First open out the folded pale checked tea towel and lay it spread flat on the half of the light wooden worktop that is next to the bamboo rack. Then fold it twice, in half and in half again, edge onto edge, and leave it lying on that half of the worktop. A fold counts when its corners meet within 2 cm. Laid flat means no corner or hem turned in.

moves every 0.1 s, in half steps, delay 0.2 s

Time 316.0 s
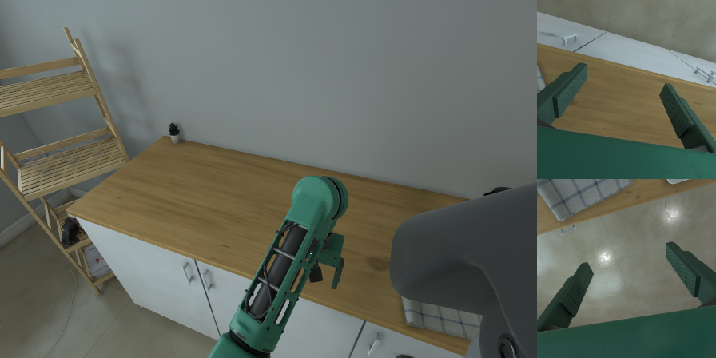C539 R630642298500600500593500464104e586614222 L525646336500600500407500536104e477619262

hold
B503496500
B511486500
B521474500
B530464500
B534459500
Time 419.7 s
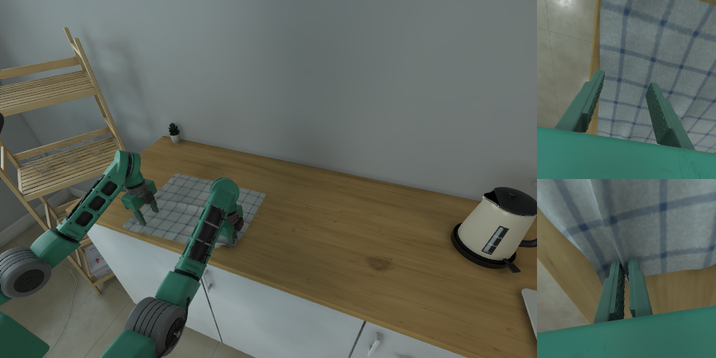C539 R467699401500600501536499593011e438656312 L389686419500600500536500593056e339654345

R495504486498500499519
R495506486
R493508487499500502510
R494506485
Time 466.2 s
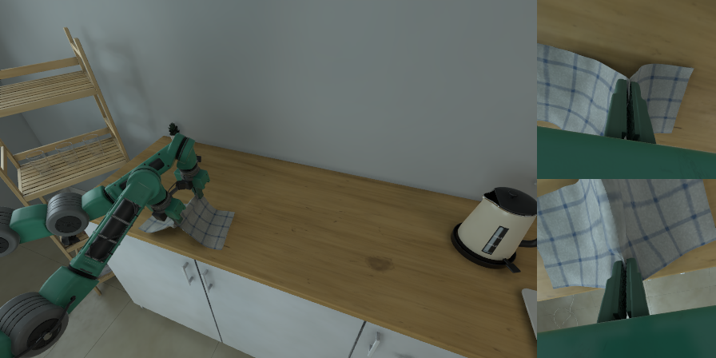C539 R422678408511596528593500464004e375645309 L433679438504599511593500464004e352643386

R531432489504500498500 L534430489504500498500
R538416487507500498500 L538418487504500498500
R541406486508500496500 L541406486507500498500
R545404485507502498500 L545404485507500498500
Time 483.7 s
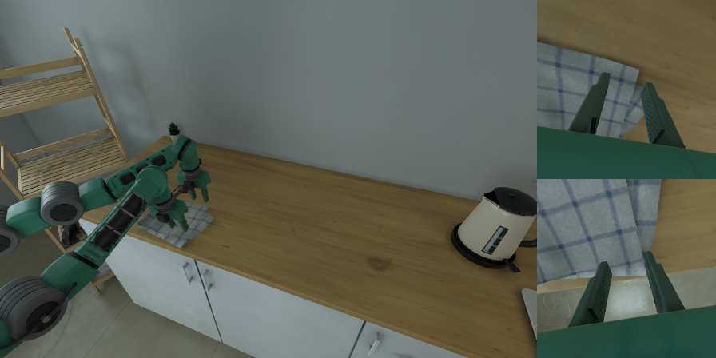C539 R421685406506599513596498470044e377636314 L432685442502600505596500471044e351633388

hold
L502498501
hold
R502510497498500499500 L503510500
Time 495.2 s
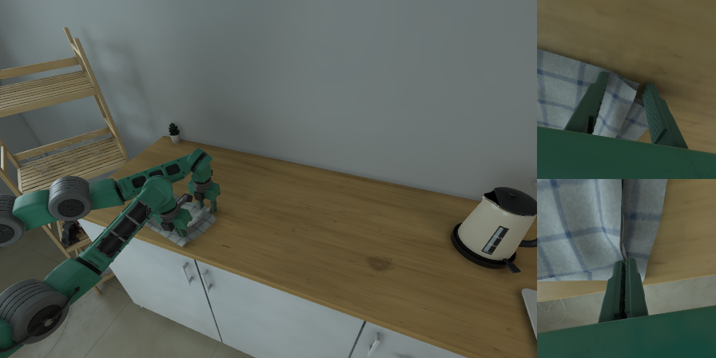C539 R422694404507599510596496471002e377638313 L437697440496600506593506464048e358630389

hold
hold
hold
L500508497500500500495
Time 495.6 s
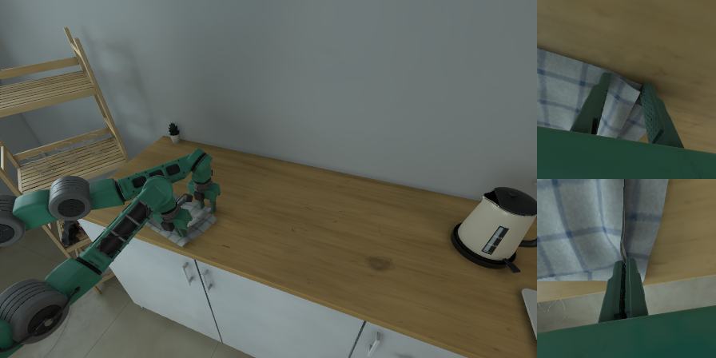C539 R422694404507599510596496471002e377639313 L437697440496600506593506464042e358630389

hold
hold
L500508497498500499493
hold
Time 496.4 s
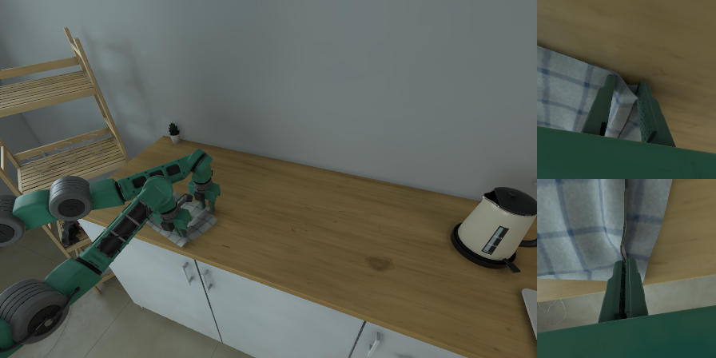C539 R422694404507599510596496471002e377639313 L437698440496600506593506464030e358630389

L500508497
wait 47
L500508497500500500494
hold
hold
L497510498
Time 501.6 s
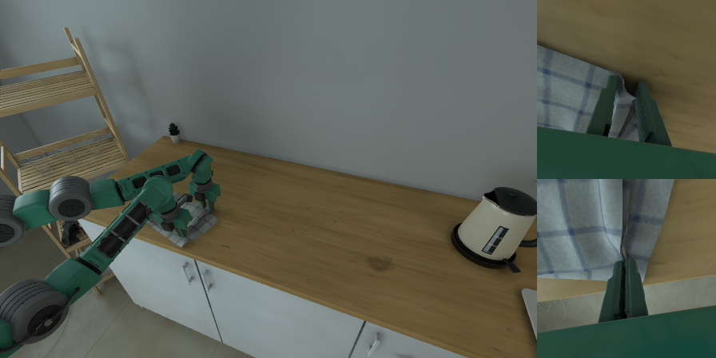C539 R422694404507599510596496471002e377639313 L437698440496600506593506464025e358630389

hold
hold
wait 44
L498508499498500499494
hold
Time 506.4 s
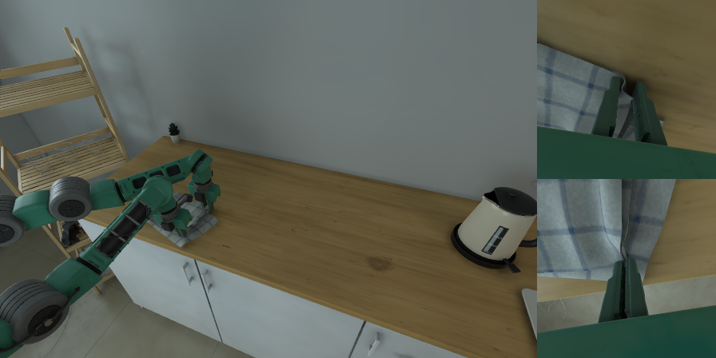C539 R423694404507599510596496471002e377639313 L437698440496600506593506464019e358630389

hold
hold
hold
L500508497
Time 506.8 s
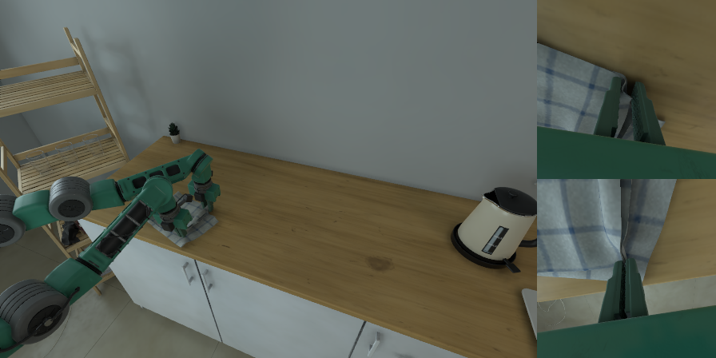C539 R422694404507599510596496471002e377639313 L437698440496600506593505464015e358631389

L500508497500500500492
L498508496500500500492
L498510496500500500493
L500510497500500500494
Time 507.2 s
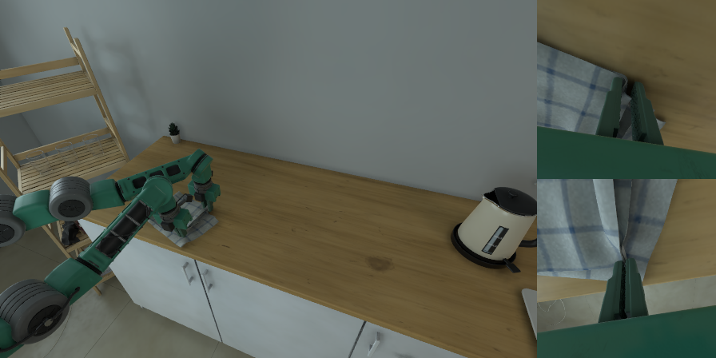C539 R422694404507599510596496471002e377639313 L437698440496600506593506464013e358631389

L500508497500500500494
L497510498500500500494
L497512498
L498512496500500500495
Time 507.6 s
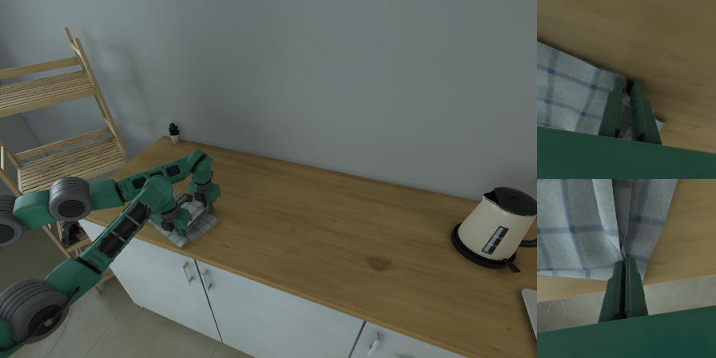C539 R423694404507599510596496471002e377639313 L437698440496600506593506464010e358631389

L498512496500500500495
L498512496497500500495
hold
L497512498500500500500
hold
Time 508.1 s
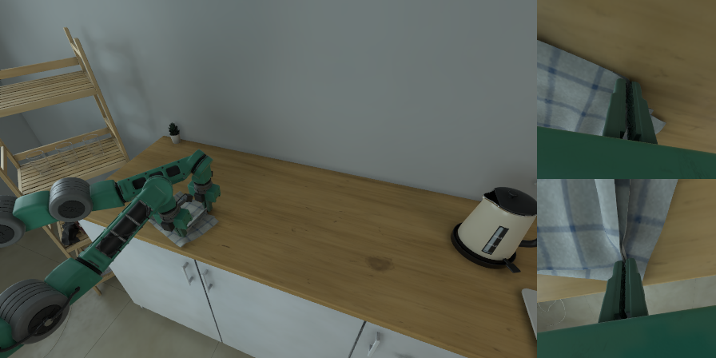C539 R423694404507599510596496471002e377639313 L437698440496600506593506464006e358631389

hold
L497512498499500502490
hold
hold
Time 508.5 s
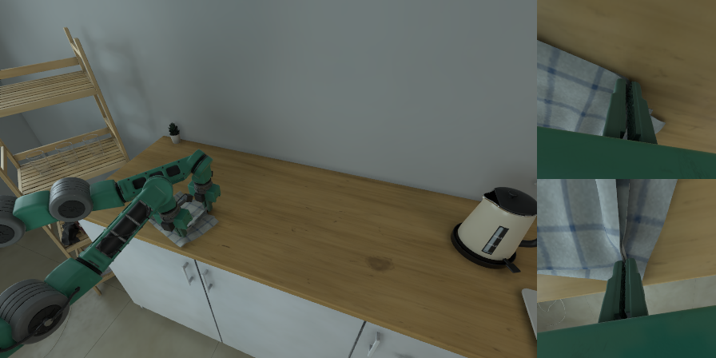C539 R423694404507599510596496471002e377639313 L437699440497600506593505464005e358631389

hold
R497498500503504502500 L494498498501500496500
R494492501506508502500 L491482498501500493500
R489480504509510502500 L486464502502500491500
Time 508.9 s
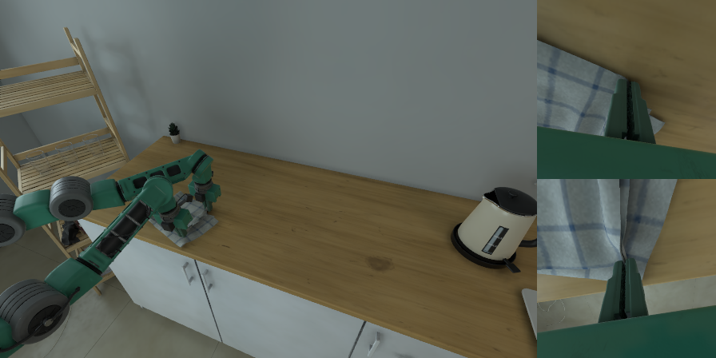C539 R423694404507599510596496471002e377639313 L438699440496600505593505464003e358630389

R485468509510508503500 L484448508503500492500
R480456512510504500500 L479444511504500495500
R476452512508502499500 L473444512502500497500
R473450512507500498500 L471446511503500500500
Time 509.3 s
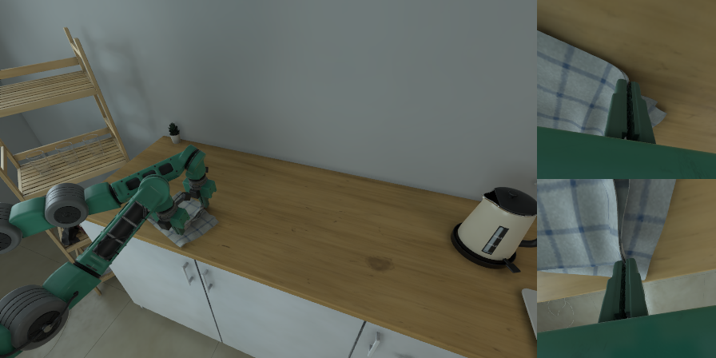C539 R421690405506599516594500465002e376642311 L435692441502600507593501464003e353636388

R476454512507500498500 L474452510504500501500
R480462510 L480458510504500498500
R485472506503500500500 L482470506
R492484504503500500500 L490484503e494490498
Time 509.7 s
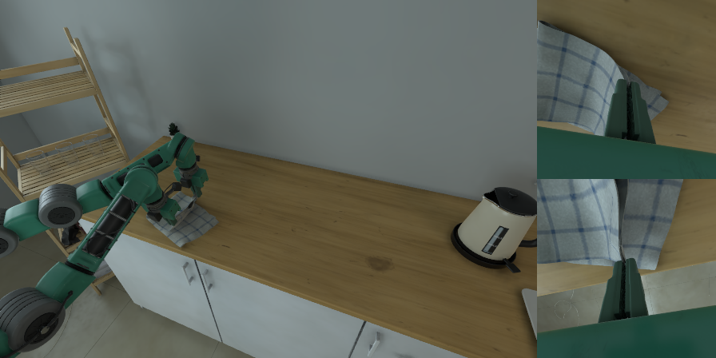C539 R415679408508597522593500464002e373643311 L429679443504599510593500464003e348635387

Re498504499 L497496500502500501500
hold
hold
R499496502
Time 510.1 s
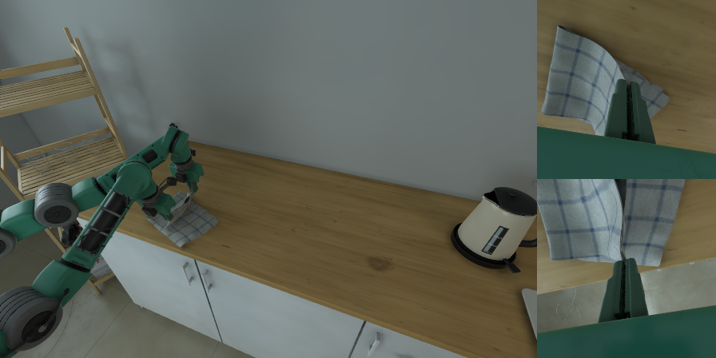C539 R414676409509597523593500464002e372643311 L427676444504599512593500464003e347635387

hold
hold
L500500500
hold
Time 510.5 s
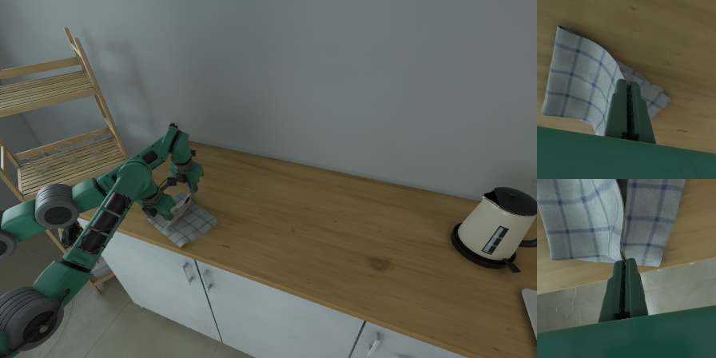C539 R414676409509597523593500464002e372643311 L427676444504599512593500464003e347635387

R500496500 L500498500498500499500
R497482500502500494500 L497484500497500495500
R493464502503500487500 L493468502496500489500
R486446505502498481500 L488452503494502485500
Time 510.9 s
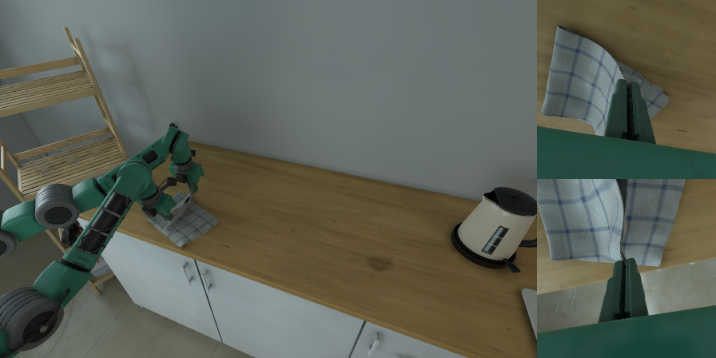C539 R414676409509597523593500464002e372643311 L427676444505599511593499464003e347635387

R485430506504498475500 L483440502492502481500
R484418508507498472500 L481430505492500478500
R479418507504500472500e482496504 L479428504490500477500e469492507
R475416509503500477500e472482516 L475426506490500480500
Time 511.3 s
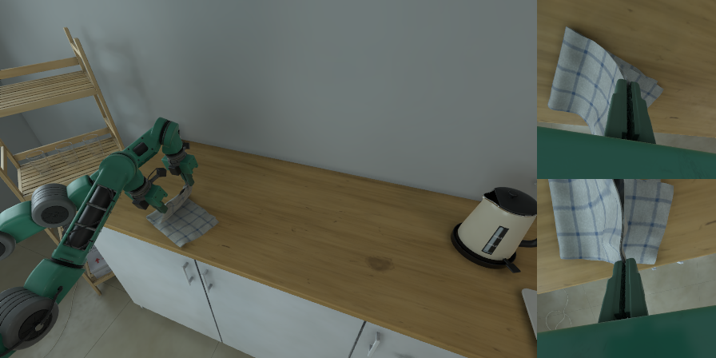C539 R411663410524594526593486465002e367643312 L425665444517598506592486464003e341635388

R472418513500498480500 L471426511492500484500
R468418515500498484500 L470426512494500488500
R463422514500500487500 L465428513495500491500
R463422514500498487500 L462426513495500491500
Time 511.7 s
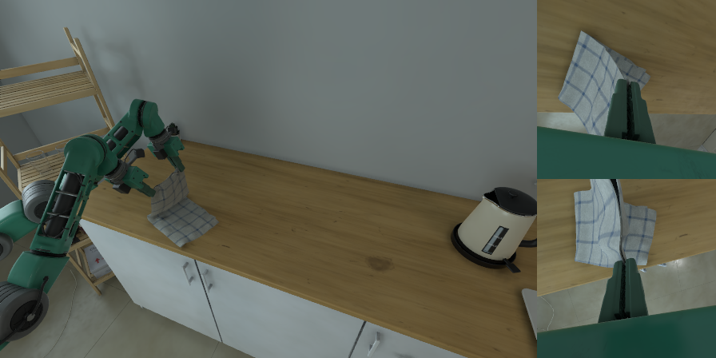C539 R406647411537589528590474466002e362639315 L420651446529596501590473465003e337633390

R463426514500498487500 L463428514495502491500
R465426513500498487500 L466432514495502491500
R467432513500500490500 L467438513495500491500
R474444510501500493500 L473448509496500492500
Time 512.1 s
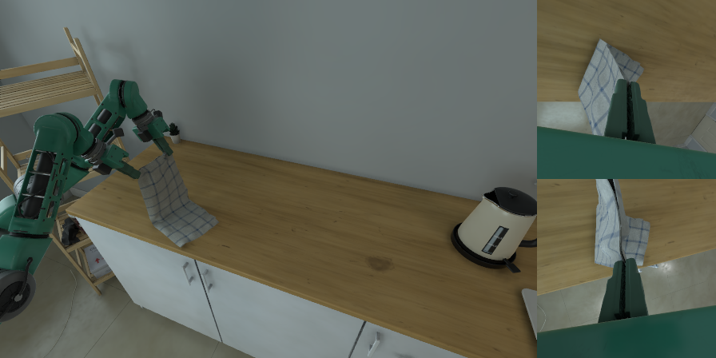C539 R398629415545584529587464467002e356628320 L411634449537593497587465466003e332625394

R481458508501500493500 L479460507497500495500
R489478504 L490478503
hold
hold
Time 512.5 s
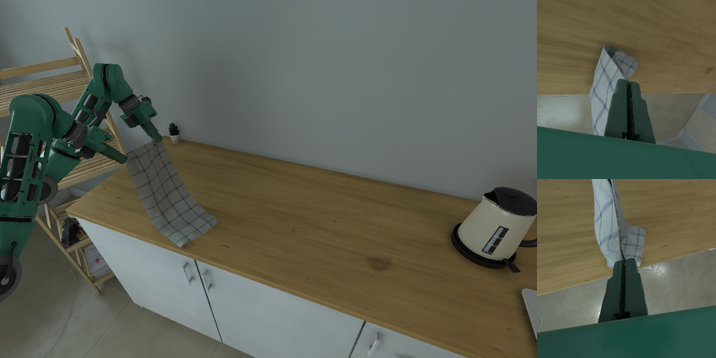C539 R393618417550582529585459467002e352621322 L406624451541591495585460467003e330620395

hold
hold
B498502500
B491510500
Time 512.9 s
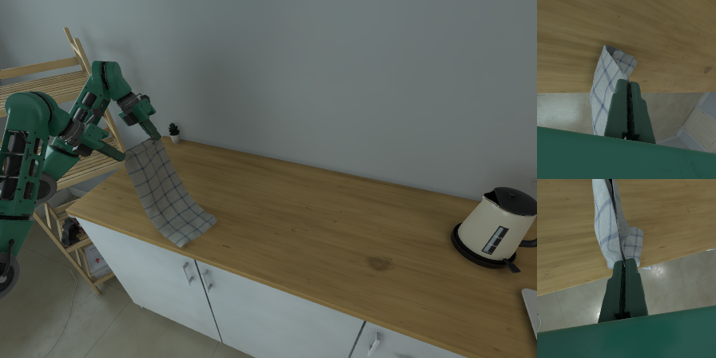C539 R392618417550581529585459467002e352621322 L406623451541591495585460467003e330620395

B480521500
B471530501
L492500504501500498500 B469533501
B474528500
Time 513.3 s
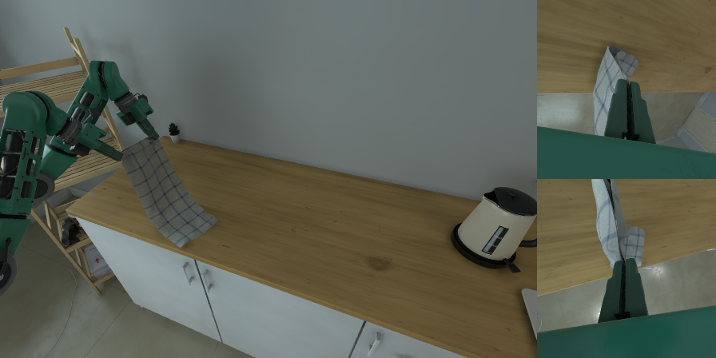C539 R386618420550581529585459467002e343621326 L399623454541591495585460467003e320620399

B485516500
hold
R508498496
hold
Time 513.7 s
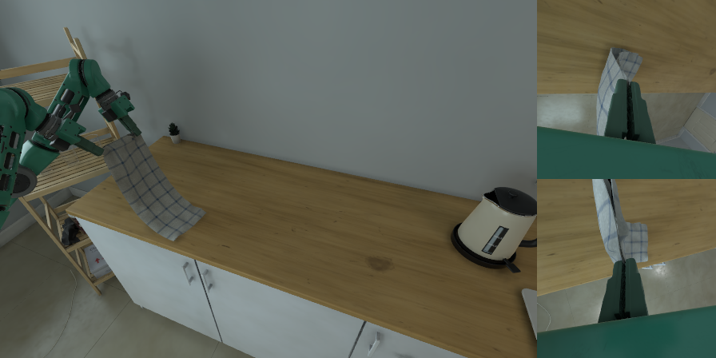C539 R371618425550582529585460467002e332621330 L385623459541591495585459467003e310621403

hold
hold
hold
hold
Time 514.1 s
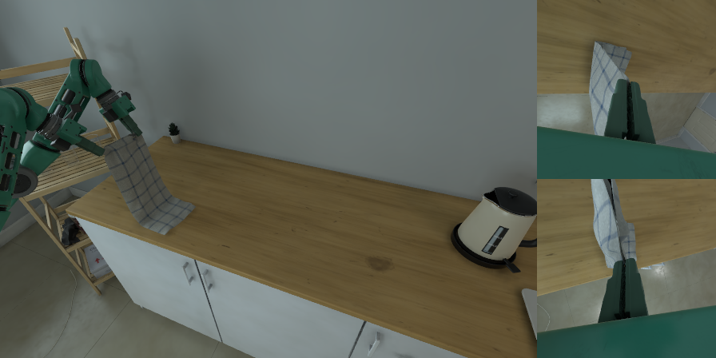C539 R373618425550582529585459467002e333621329 L386623459542591495585459467003e310621403

hold
hold
hold
hold
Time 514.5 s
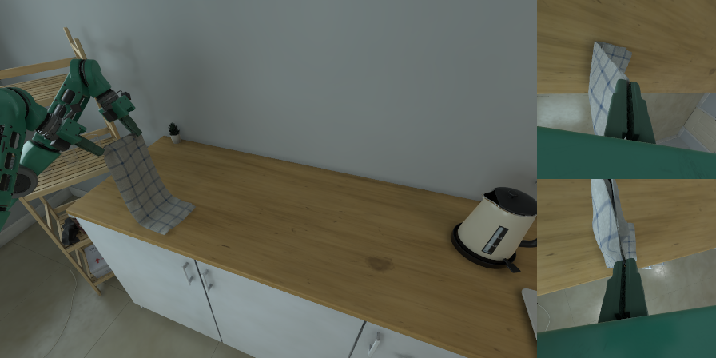C539 R373618425550582529585459467002e333621329 L386623459542591495585459467003e310621403

hold
hold
hold
hold
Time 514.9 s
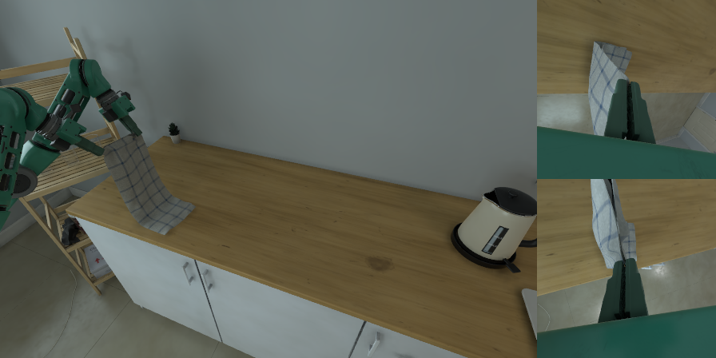C539 R373618425550581529585459467002e333621329 L386623459542591495585459467003e310621403

hold
hold
R518496494500500503500 L518496494502500501500
R537492486 L535492487502500504500
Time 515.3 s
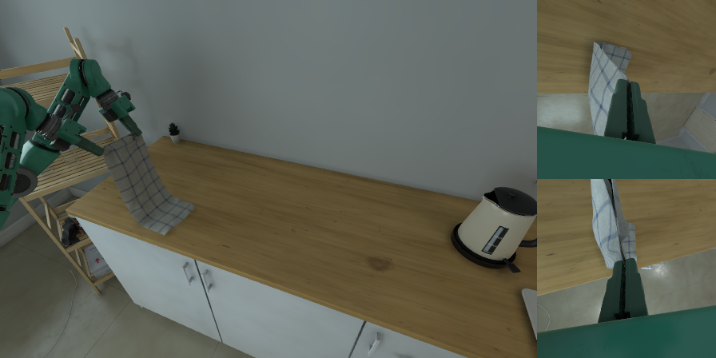C539 R373618425550581529585459467002e333621329 L386623459542591495585459467003e310621403

R557486479501500506500 L557486479503500505500
R568484475501500508500 L568482475504500508500
R576480471503502510500 L576480471504500508500
R580478469501502511500 L580478469505500509500
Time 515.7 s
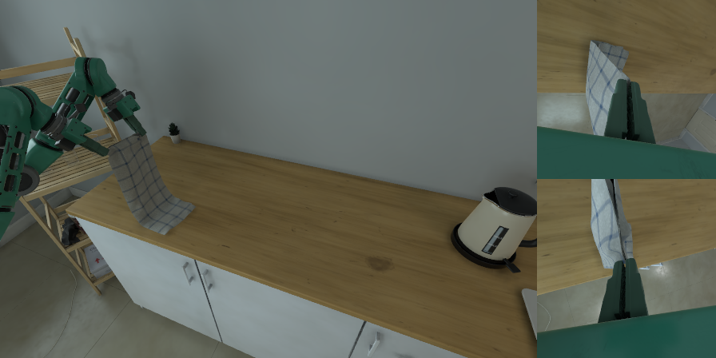C539 R379617422548583529586462467002e337621329 L393622456539592496586462467003e315618402

R579478468502500514500 L580478469507500511500
R577476469502500514500 L579476470509500512500
R571478471502502514500 L569480473507498511500
R563482475503502512500 L561480477508498509500
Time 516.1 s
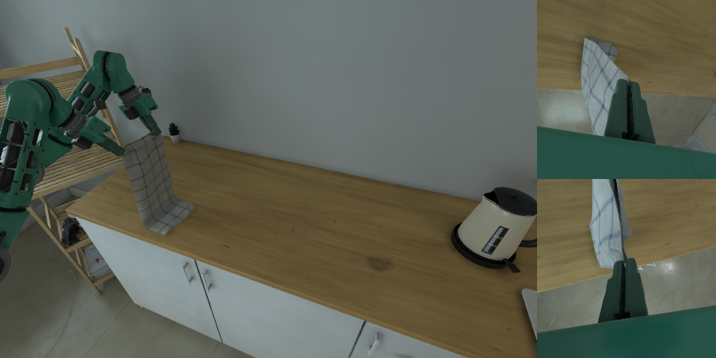C539 R398612414540586531589471466002e351616326 L411617449531595500589471465003e329605400

R548486481503500510500 L546486483507500508500
R534490486501500508500e517492495 L534490486503500505500e529474495
R516494492 L518494494
R504498498
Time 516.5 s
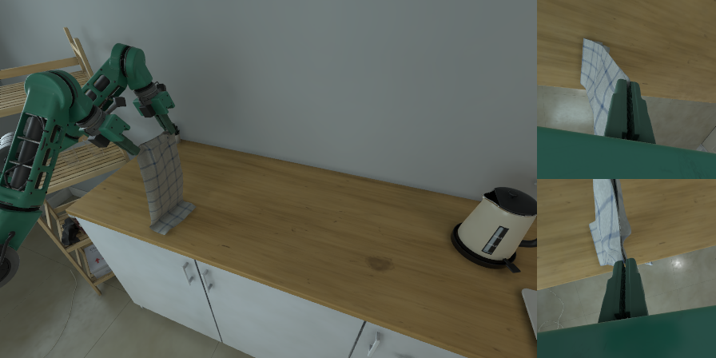C539 R409608410533589531591478465002e357612324 L422614444524597504591479465003e336597398

R500502500
hold
L502500501502500501500
hold
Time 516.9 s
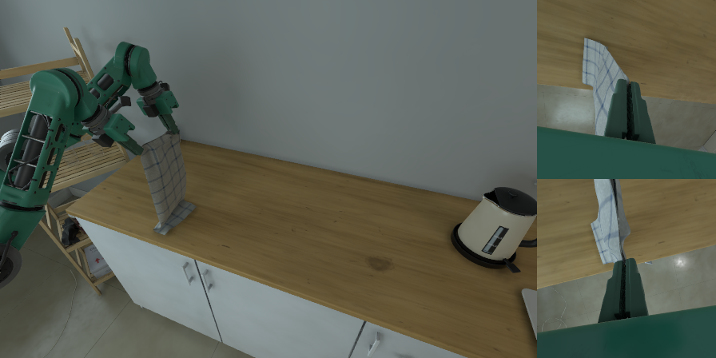C539 R411608409532590531591480465002e359611324 L424613443524597505591480465003e338596398

R500498500 L500498500
R500490500 L500492500
R500476500e498472496 L500476500e500478500
R500460500e498456496 L500460500e500462500
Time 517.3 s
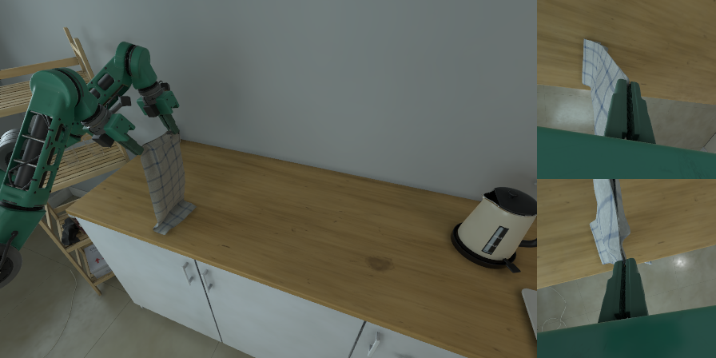C539 R411608409532589531591480464002e359611324 L425613443523597505592480465003e338595397

R500448500e498446499 L500444500e500448500
R500444500e500444500 L500444500e500442500
R500444500e500444500 L500446500e500444500
R500448500e500450500 L500450500e500450500
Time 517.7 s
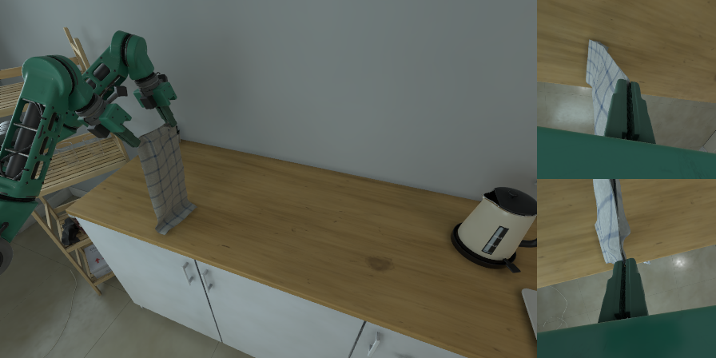C539 R411598409532590531591480464002e359600323 L424604443523597505592480465003e338585397

R500458500e500456500 L500458500e500456500
R500462500e500460500 L500460500e500460500
R500472500e500470497 L500470500e502470501
R500486500e500486500
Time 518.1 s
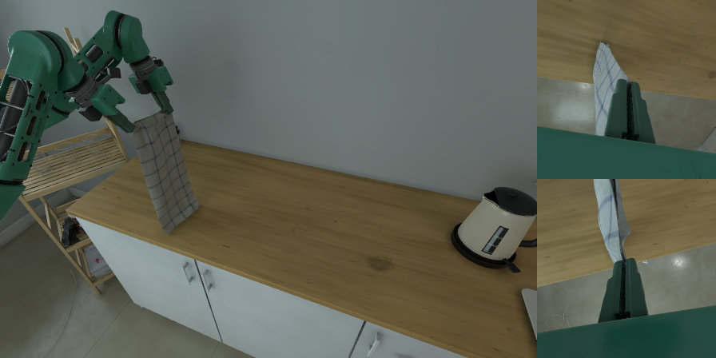C539 R411588409532589531591480464002e359590323 L424593443523597505592480465003e338575397

Re500496500 Le502496501
L500500500
R500498500
Re500500500 Le502498501
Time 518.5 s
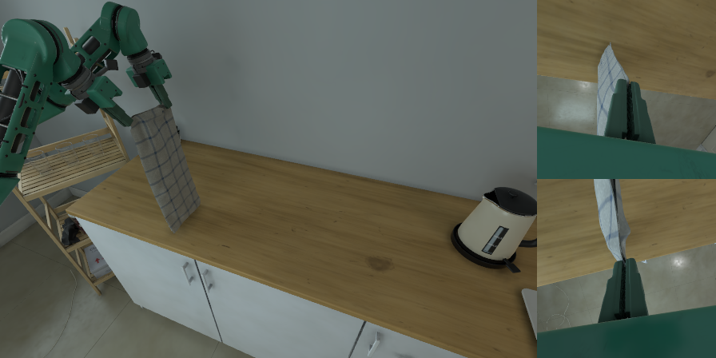C539 R411585409532590531591480464002e359588323 L424591443523597505592480465003e338573397

hold
hold
hold
hold
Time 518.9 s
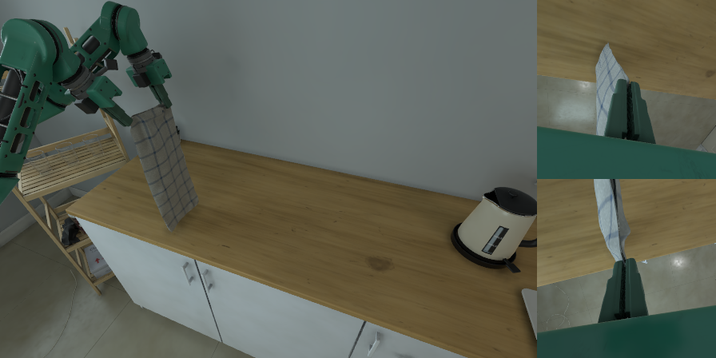C539 R411585409532589531591480464002e359588323 L424590443523597505592480465003e338573397

hold
hold
hold
hold
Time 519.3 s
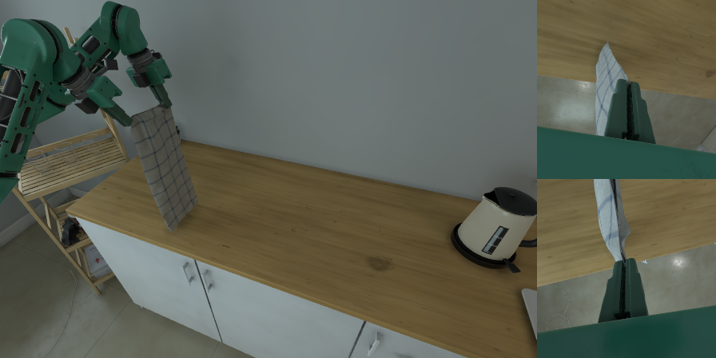C539 R411585409532589531591480464002e359588323 L425590443523597505592480465003e338573397

hold
hold
hold
hold
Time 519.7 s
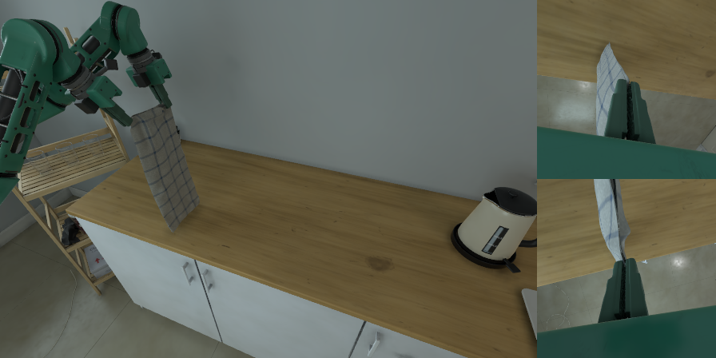C539 R411585409532589531591480464002e359588323 L425590443523597505592480465003e338573397

hold
hold
hold
hold
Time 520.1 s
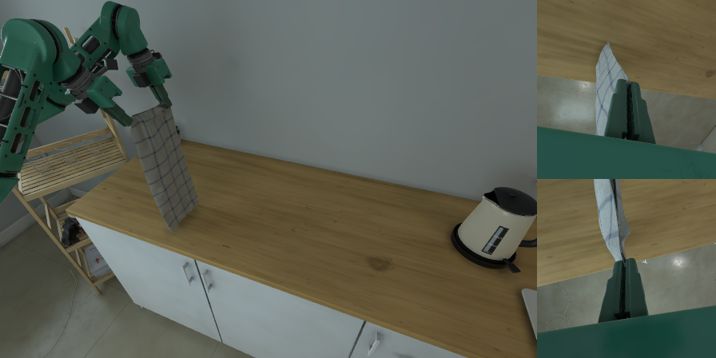C539 R411585409532589531591480464002e359588323 L425590443523597505592480465003e338573397

R510500497 L510500497
R518500494 L518500494501500498500
R525504491 L525504491
R521510493501498498500 L521510493502500497500
R499520502500498497500 L499520502
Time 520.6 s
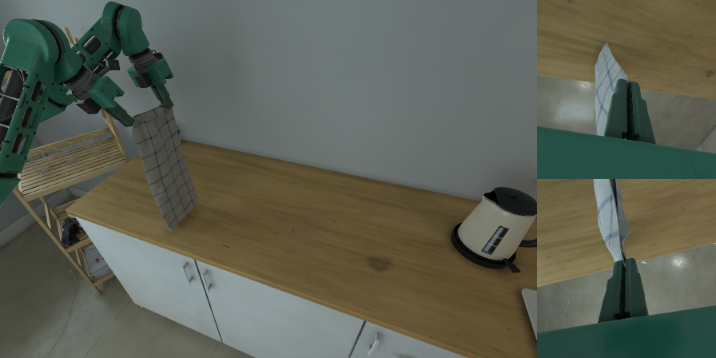C539 R414585408532589531591480464002e360588322 L427590443524597505591480465003e339572397

R473526509499500494500 L473526512498500496500
R456528517501500493500 L456530517495502496500
R454526517501500493500 L454526517497502495500
R456522517498500493500 L455524515497500495500
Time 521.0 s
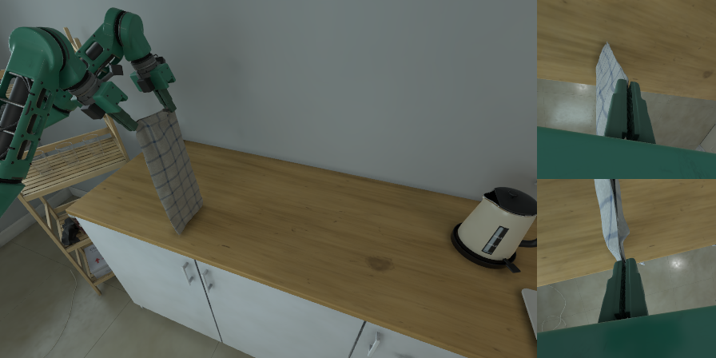C539 R412590409534589532591478465002e358594323 L425595444526596505591477465003e337581398

R454524517498500493500 L455524515494500495500
R454524517498500493500 L454524517494500495500
R456524517499500494500 L454524517497500495500
R456526517499500494500 L458528515497502495500
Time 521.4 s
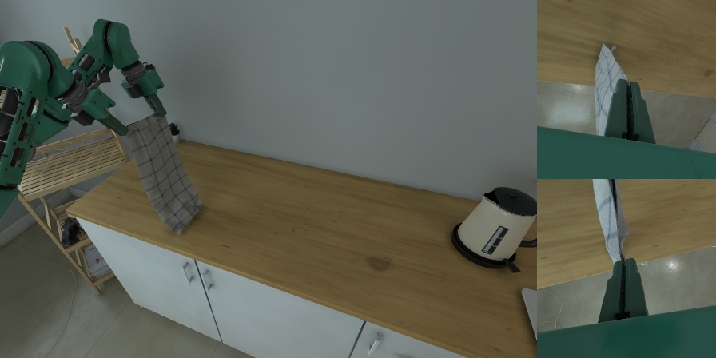C539 R402595413539587531590472465002e351600324 L415600447530595502590472465003e330592400

R458530515499500494500 L459530516
R459532516499498494500 L459532516497500498500
R462534516499498494500 L460534515498500496500
R460534515499500494500 L460536515497500495500
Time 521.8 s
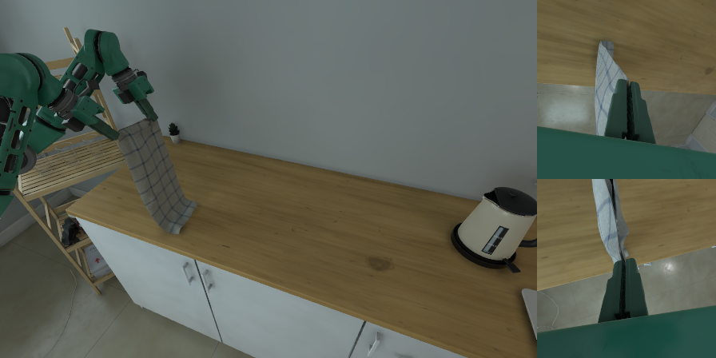C539 R393601416542585531589469466002e345605325 L406606451533594500588469465003e324600401

R459534514499500494500 L460534515497500495500
R459532516499500494500 L460532515
R460534515499500494500 L460534515497502498500
R460534515499500494500 L460534515497500495500
